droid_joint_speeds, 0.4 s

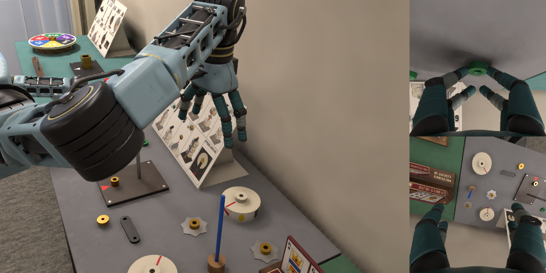R joints 2 113 21 104 118 -105 -69, 373 -403 405, 0 0 -100, 0 100 0, 112, tips 19 -66 131, 19 66 131, -19 66 131, -19 -66 131. L joints 18 50 -35 94 41 -41 -74, 578 290 28, 65 -17 -74, 26 97 0, 28, tips 18 22 131, 19 -23 131, -19 -11 128, -19 11 128. Torso joints 780. Base. Camera -70 -842 768, 59 61 -53, 74 -67 5

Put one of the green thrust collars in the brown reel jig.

[0.00, 0.00, 0.00, 0.00, 0.00, 0.00, 0.00, 0.00, 0.000, 0.000, 0.000, 0.000, 0.000, 0.000, 0.000, 0.000, 0.000, 0.000, 0.000, 0.000, 0.03, 0.08, 0.04, 0.15, 0.05, -0.13, 0.05, 0.88, 0.000, 0.000, 0.000, 0.000, 0.000, 0.000, 0.000, 0.000, 0.000, 0.000, 0.000, 0.000, 0.000, 0.000, 0.000, 0.000]
